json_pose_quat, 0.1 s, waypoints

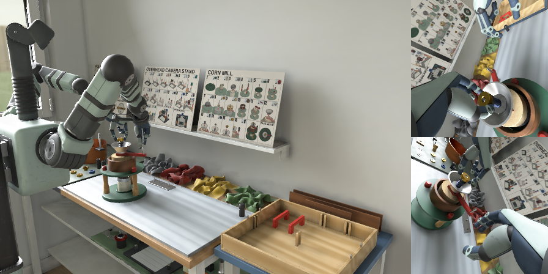R 432 -98 283, 0 0 -100, 74 67 0, 39, tips 13 13 105, 20 65 106, 5 65 105, -8 34 55. L 448 77 273, 0 0 -100, -82 57 0, 15, tips 14 -20 104, 13 -58 105, 5 -38 62, -8 -35 55. Base. Camera -375 -1211 657, 70 66 -25, 68 -73 -1
{"right": {"position": [0.432, -0.098, 0.283], "rotation": [0.001, 0.405, 0.914, 0.002], "gripper": 0.039, "thumb": [0.013, 0.013, 0.105], "index": [0.020, 0.065, 0.106], "middle": [0.005, 0.065, 0.105], "ring": [-0.008, 0.034, 0.055]}, "left": {"position": [0.448, 0.077, 0.273], "rotation": [0.001, -0.465, 0.885, 0.002], "gripper": 0.015, "thumb": [0.014, -0.020, 0.104], "index": [0.013, -0.058, 0.105], "middle": [0.005, -0.038, 0.062], "ring": [-0.008, -0.035, 0.055]}, "base": [0.000, 0.000, 0.000]}

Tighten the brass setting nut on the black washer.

{"right": {"position": [0.432, -0.099, 0.283], "middle": [0.005, 0.064, 0.105]}, "left": {"gripper": 0.000, "thumb": [0.006, -0.033, 0.102], "index": [0.019, -0.045, 0.103], "middle": [0.005, -0.037, 0.061], "ring": [-0.008, -0.035, 0.054]}}
